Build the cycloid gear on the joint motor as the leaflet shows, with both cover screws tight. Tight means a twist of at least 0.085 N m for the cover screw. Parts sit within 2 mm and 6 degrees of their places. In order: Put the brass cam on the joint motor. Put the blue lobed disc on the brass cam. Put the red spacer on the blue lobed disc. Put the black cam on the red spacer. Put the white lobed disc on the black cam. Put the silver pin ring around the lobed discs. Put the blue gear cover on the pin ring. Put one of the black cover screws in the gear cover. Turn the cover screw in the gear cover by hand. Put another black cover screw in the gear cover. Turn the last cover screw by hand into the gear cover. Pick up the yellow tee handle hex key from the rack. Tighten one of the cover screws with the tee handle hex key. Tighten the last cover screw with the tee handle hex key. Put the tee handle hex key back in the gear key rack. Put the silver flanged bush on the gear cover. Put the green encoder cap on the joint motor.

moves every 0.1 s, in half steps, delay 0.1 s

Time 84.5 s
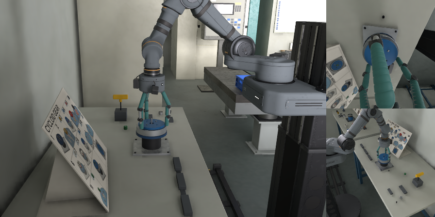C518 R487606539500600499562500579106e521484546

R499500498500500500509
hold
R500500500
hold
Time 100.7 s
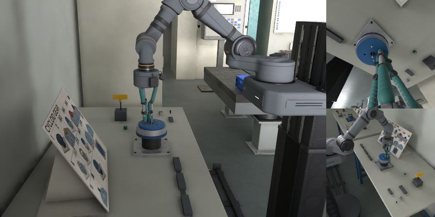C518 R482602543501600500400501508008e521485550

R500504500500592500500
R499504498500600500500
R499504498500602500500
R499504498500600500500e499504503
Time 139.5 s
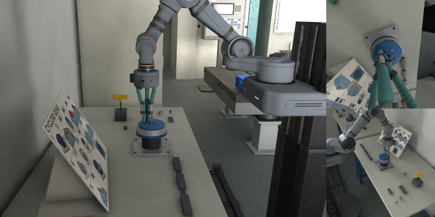C518 R482603543500600499588500547008e519483548

hold
hold
hold
hold
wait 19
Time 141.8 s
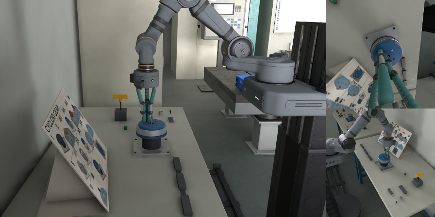C518 R482603543500600499588500547008e519483548

hold
hold
hold
hold
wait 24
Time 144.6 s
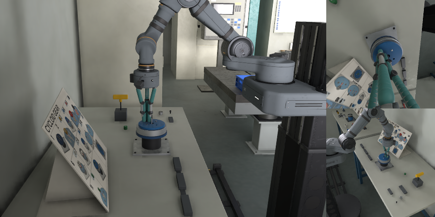C518 R482603543500600499588500547008e519483548

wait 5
R500496500501518502500
R500496500503542501500e504500500
R500496500500556500500
R502498499500558500500
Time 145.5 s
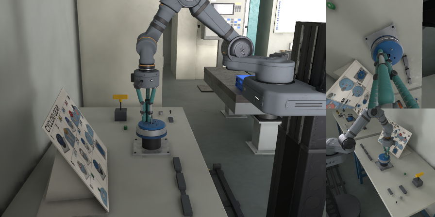C518 R482603543500600500592500539008e519483548

R502498499500542500500
hold
hold
hold
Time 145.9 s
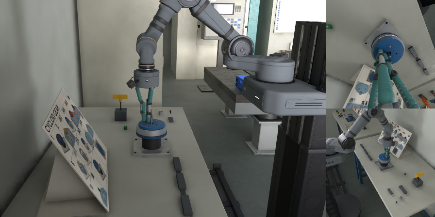C518 R482603543500600500600500506008e519483548

hold
hold
hold
hold
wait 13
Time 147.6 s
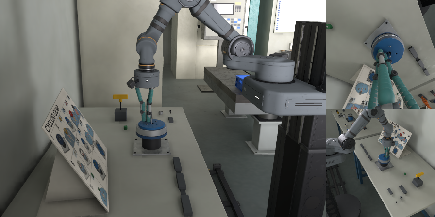C518 R482603543500600500600500506008e519483548

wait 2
R502498499500530500500
R502498499500560500500
R502498499500572500500
R502498499499568498500
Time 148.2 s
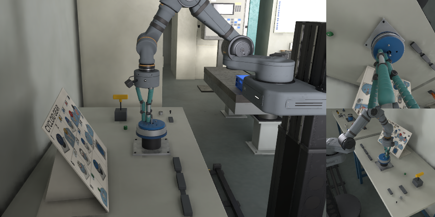C518 R482603543500600500599500486008e519483548

R502498499499544498495
R502498499500518500500
hold
hold
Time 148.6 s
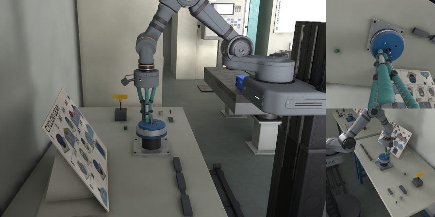C518 R482603543500600500589500455009e519482548

hold
hold
hold
hold
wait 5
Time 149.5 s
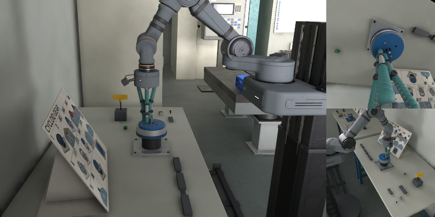C518 R482603543500600500589500455008e519482548

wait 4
R502498499500530500500
R502498499500558500500
R502498499500570500500
R502498499499568498500
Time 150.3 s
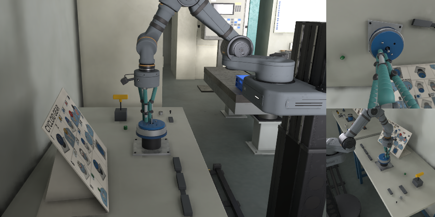C518 R482603543499600500579501438008e519482548

R502498499499546498500
hold
hold
hold
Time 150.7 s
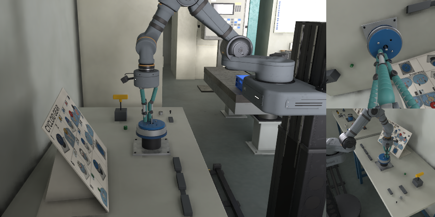C518 R482603543500600500555500417008e518482547

hold
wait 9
R502498499500500500514
R502498499500500500504
hold
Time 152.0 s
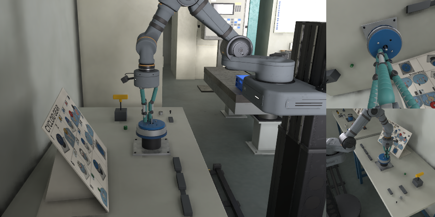C518 R482602543500600500555500417013e518482547

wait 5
R498500501
hold
R498500501
hold
hold
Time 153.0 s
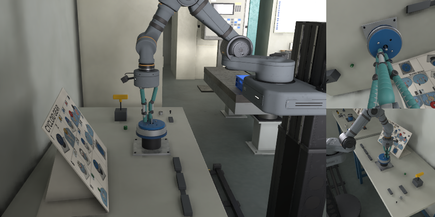C518 R482602543500600500555500416012e518482547

R500492500
R500482500
R500474500
R500472500500498500508
R500472500500488500500
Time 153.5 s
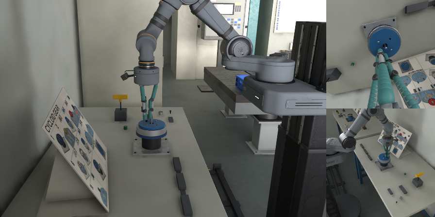C518 R482599543500600500555500416012e520480547

R502478504500478500500
R502480506500470500500
R504482509499466498500
R502482510500466500500
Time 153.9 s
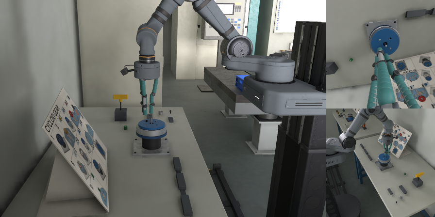C518 R483594544500600500566500425020e523477548

R502484510500468500500
R503486507500472500500
R502488506500480500500
R501494502500488500500
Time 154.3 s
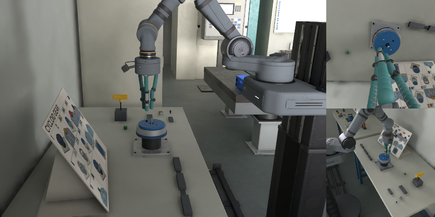C518 R483590546500600500582500443020e526476550

hold
hold
hold
B500493500
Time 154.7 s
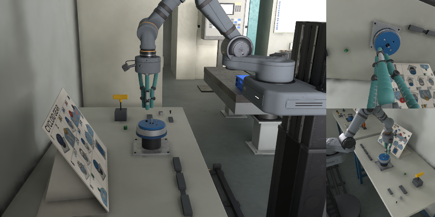C518 R483589546500600500585500448020e526475550

B499481500
B499467500
B500455500
B500445500
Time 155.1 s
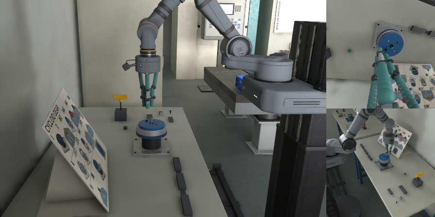C518 R483589553499600500585501448020e526475557

B500439500
R501500502 B500437500
B499439500
B499443499
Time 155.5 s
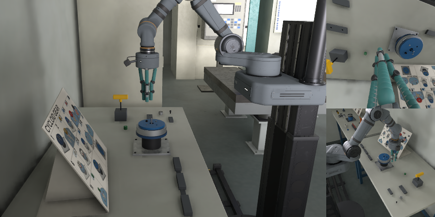C518 R481590578500600500585500447020e524475582

B500450499
B500460500
B500472500
B500486500
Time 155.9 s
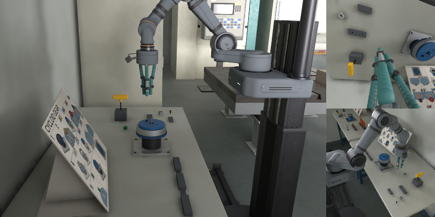C518 R480590601500600499585500447020e523475605

hold
hold
hold
hold
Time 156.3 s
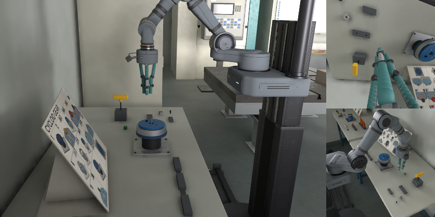C518 R480590604500600499585500447020e523475608

hold
hold
hold
R507504510500492500500
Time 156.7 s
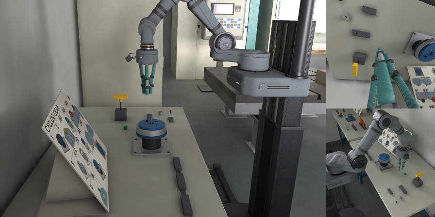C518 R480590604500600500585500447020e523475608

R514508522500484500500
R522514536500476500500
R527516543500470500500
R528518547500466500500
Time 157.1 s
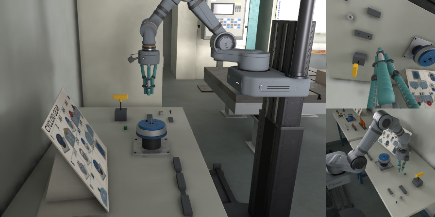C518 R483591608500600500590500457020e524475611

R528516547500466500500
R528516547500466500500
R528516547500466500500
R528516545500466500500
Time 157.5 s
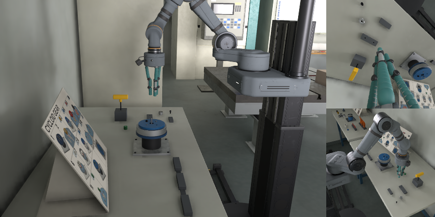C518 R489595619499600500598500481020e527475618

R527516543500466500500
R530516544500466500500
R530516544500468500500
R530516544500468500500
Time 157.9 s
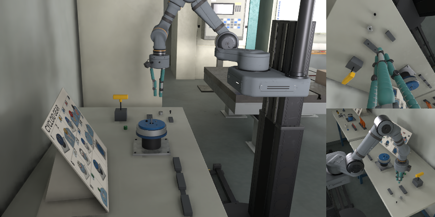C518 R495598628499600499600501506020e529476624

R529516542500466500500
R530516544500466500500
R530518544502466499500
R529522542502468499500
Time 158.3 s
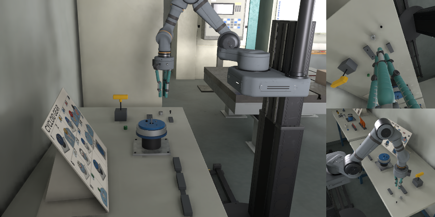C518 R501602637499600499595501531020e531478632

R525524539500468500500
R520528533500466500500
R515534526500466500500
R514538522500466500500
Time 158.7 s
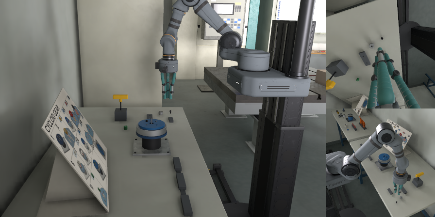C518 R506606645500600499586501551020e532481638

R513540521501468502500
R513538521501470502500
R511536517500472500500
R507536510500476500500
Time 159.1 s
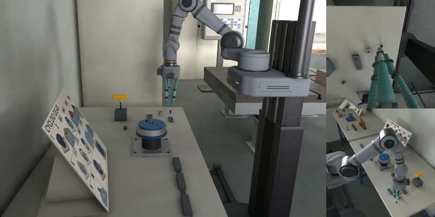C518 R510616650500600499569501572020e530487644

R502534504502480499500
R498528501503486501500
R498520501501490502500
R502510499
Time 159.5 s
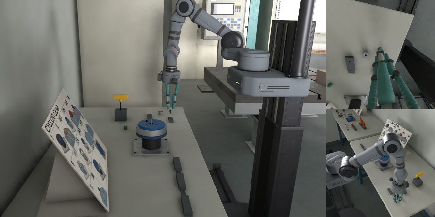C518 R510623652500600500557500582020e527493646

hold
hold
R500500500
hold
R501502502
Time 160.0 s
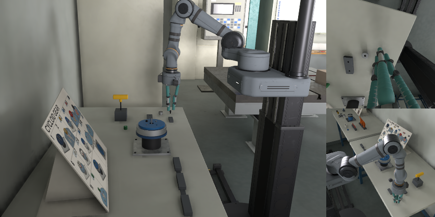C518 R511624652500600500555501583020e526494646

R501504502
R501506502
R501508502
R501510502
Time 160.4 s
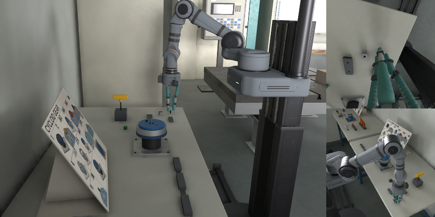C518 R511625652500600500555501583020e526494646

R501510502
R500508500
hold
R499502498
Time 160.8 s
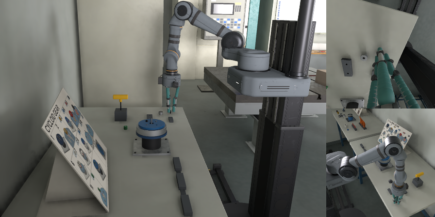C518 R511627652500600500555501583020e525496647

hold
R500500500
hold
R500500500500500500487
hold
R500500500
hold
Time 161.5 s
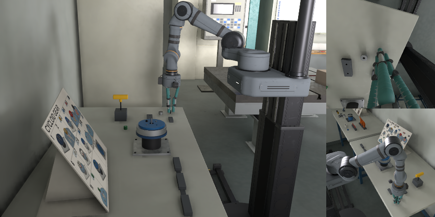C518 R511627652500600500555501583012e525496647

R500500500500500500496
hold
hold
R500500500500500500504
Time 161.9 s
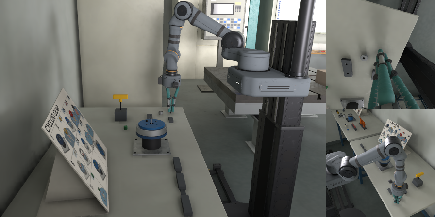C518 R511627652500600500555501583008e525496647

hold
hold
hold
hold
R501488497500492500500
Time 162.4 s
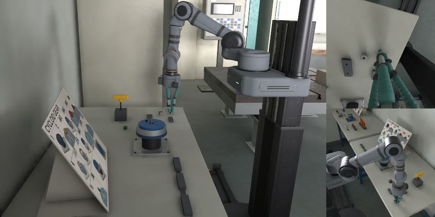C518 R511627652500600500555501583008e525496647

R500474496500482500500
R501462491500472500500
R500454489500464500500
R499450487499462498500
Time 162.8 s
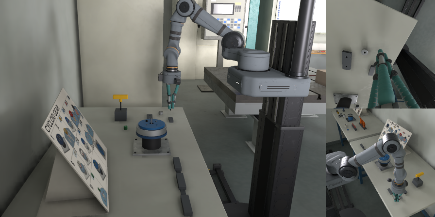C518 R511621651499600500542501591008e528492645

R498450486499462498500
R496460476499462498500
R495472463500462500500
R493478453500462500500
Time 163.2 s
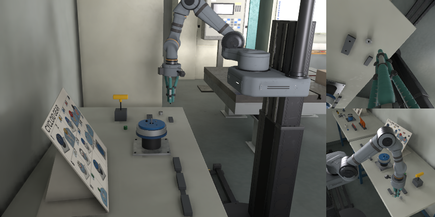C518 R510612646500600499514501599008e532484641

R492480449500462500500
R493480449499462498500e508486462
R495480448499462498500
R495480448500462500500
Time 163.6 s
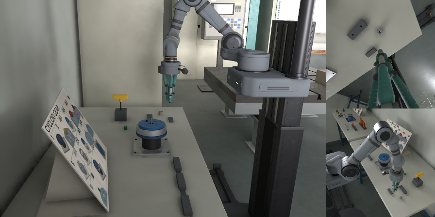C518 R509607636500600500486500599008e533480633

R493480449500464500500
R493482449499464498500
R492482449499462498500
R491482447498462501500
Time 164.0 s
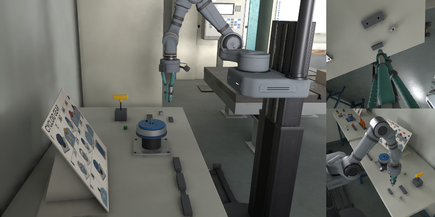C518 R508603625500600500459500591008e535477625

R491480447498462501500
R493480447500462500500
R493478449500462500500
R493480449500462500500
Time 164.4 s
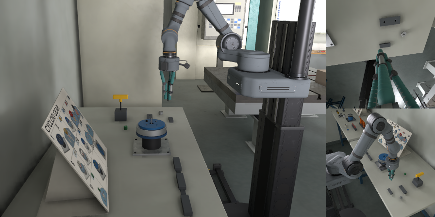C518 R506598613500600500435500576008e536474617

R494482450500462500500
R494484450499462498500
R493486449499462498500
R491492447500464500500
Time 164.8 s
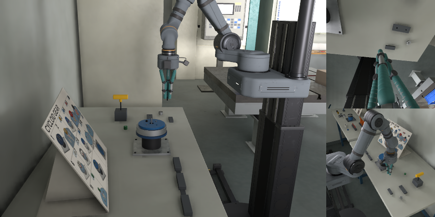C518 R504594602500600500416500554008e537472611

R490496446500464500500
R489498444498462501500
R488496446498462501500
R489496448500462500500
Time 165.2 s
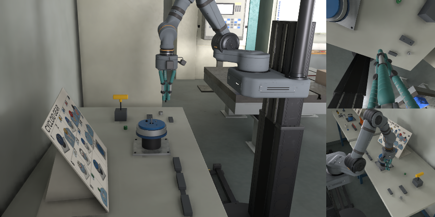C518 R502593591500600500404500529008e536472604

R490494446500462500500
R492494445500462500500
R493494447498462501500
R493496449498462501500
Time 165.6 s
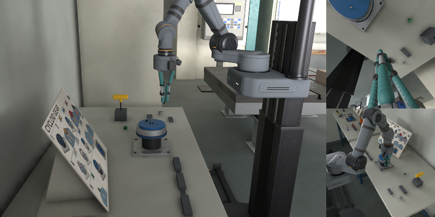C518 R500592579500600500400500500008e534473597

R493498447498464501500
R492498445500464500500
R491496443500462500500
R490496446500462500500
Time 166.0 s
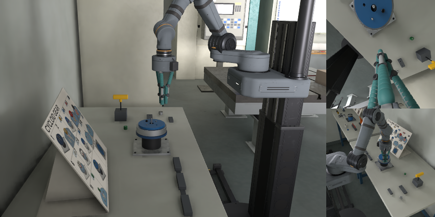C518 R499592567500600500404500473008e533474590

R493498447500462500500
R493498447498462501500
R492498445499462503500
R492496445500462500500
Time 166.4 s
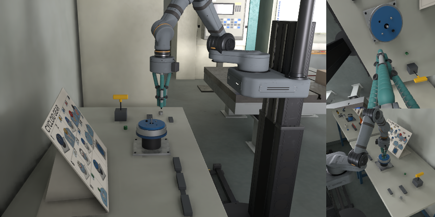C518 R497591556500600500416500446008e531475582

R492496445500462500500
R490498446500464500500
R490500450499466503500
R496502469498478501500
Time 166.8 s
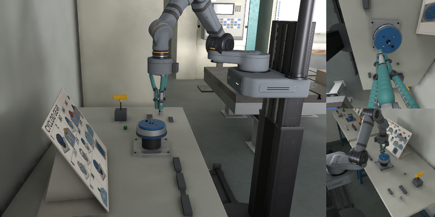C518 R495590544500600500433500425008e529477575

hold
R500500500
hold
R498500496500498500500e494494492
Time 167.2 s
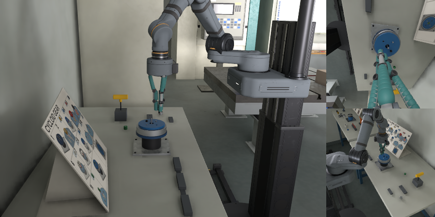C518 R495591541500600499439499421008e528478572

R496508480503486501500
R494514466503474501500
R491520465500472500500
R491520473498480501500
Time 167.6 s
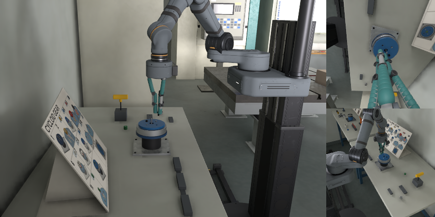C518 R494592538500600500447500415008e527479568

R496522486498490501500
R500522496
R500520500
R500516500
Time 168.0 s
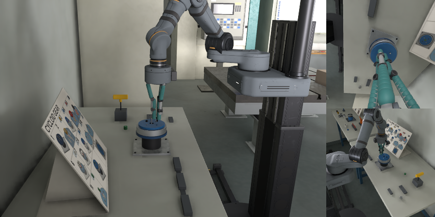C518 R493597534500600500455500411008e524483564

R500508500
hold
hold
R498500501
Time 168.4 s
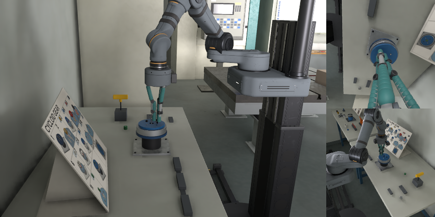C518 R493599534500600500455499411008e524484564

R498502501
R498504501
R498504501
R498504501
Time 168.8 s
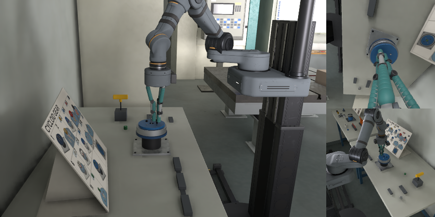C518 R493599534500600500455500411008e523484564

R498504501
hold
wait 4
R500502500
R500504500
